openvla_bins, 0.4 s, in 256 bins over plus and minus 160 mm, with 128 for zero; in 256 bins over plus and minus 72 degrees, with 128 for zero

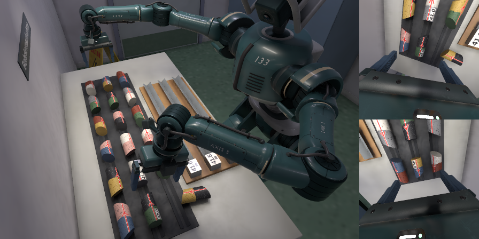R -359 -263 1105, -1 71 70, -92 27 -29, 104. L -62 162 649, -25 76 60, 89 -7 46, 110. Base. Camera 732, -1 -72 -70

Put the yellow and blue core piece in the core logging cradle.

128 162 161 127 128 128 130 128 128 128 128 128 128 255 128 128 128
